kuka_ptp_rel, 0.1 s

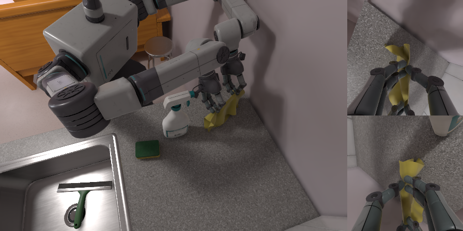R joints 132 21 -106 87 -93 83 85, 646 -50 1022, 47 -17 -86, -81 29 -50, 0, tips 0 -9 145, 12 5 147, -12 5 147. L joints 124 34 -99 87 -90 69 35, 687 68 1022, 47 -17 -87, 82 -29 50, 0, tips 0 9 146, 12 -5 147, -12 -3 147. Torso joints 163. Camera 664 -423 1602, -23 41 -88, 88 47 -1

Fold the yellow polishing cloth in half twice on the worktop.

R: PTP_REL {A1 0.27, A2 -0.35, A3 -0.49, A4 2.81, A5 -0.06, A6 -0.23, A7 3.11}
L: PTP_REL {A1 0.63, A2 2.20, A3 -1.44, A4 4.26, A5 -0.79, A6 -1.00, A7 2.21}
